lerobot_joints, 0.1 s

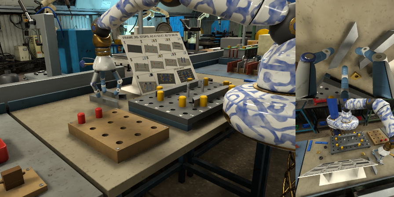R joints 15 66 -28 53 28 66 89, 617 -278 49, 0 0 -100, -62 -79 0, 62, tips 0 -39 147, 34 19 147, -33 20 147. Torso joints 594. Base. Camera 432 638 298, 2 -96 -29, -100 -1 -2
{"j1.pos": 14.7, "j2.pos": 66.0, "j3.pos": -27.7, "j4.pos": 53.3, "j5.pos": 27.6, "j6.pos": 66.1, "j7.pos": 89.5, "grip.pos": 44, "thumb_x.pos": 0.0, "thumb_y.pos": -39.3, "thumb_z.pos": 146.7, "index_x.pos": 33.8, "index_y.pos": 19.3, "index_z.pos": 146.5, "middle_x.pos": -33.5, "middle_y.pos": 19.7, "middle_z.pos": 146.6, "t1.pos": 594.3, "forward.pos": 0.0, "left.pos": 0.0, "turn_left.pos": 0.0}

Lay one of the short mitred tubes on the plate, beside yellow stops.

{"j1.pos": 14.8, "j2.pos": 67.4, "j3.pos": -27.4, "j4.pos": 53.3, "j5.pos": 27.9, "j6.pos": 64.7, "j7.pos": 89.4, "grip.pos": 44, "thumb_x.pos": 0.0, "thumb_y.pos": -39.6, "thumb_z.pos": 146.7, "index_x.pos": 34.0, "index_y.pos": 19.3, "index_z.pos": 146.5, "middle_x.pos": -34.0, "middle_y.pos": 20.0, "middle_z.pos": 146.2, "t1.pos": 594.3, "forward.pos": 0.0, "left.pos": 0.0, "turn_left.pos": 0.0}
